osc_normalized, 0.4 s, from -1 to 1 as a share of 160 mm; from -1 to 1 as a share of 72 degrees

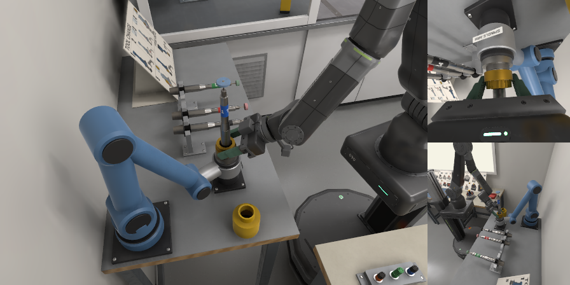R 545 -189 158, 71 -42 -57, 51 86 0, 58. Camera 728 299 758, -20 -64 -75, -93 36 -6

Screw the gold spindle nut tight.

[-0.002, -0.007, 0.001, 0.002, 0.001, -0.347, 0.13]
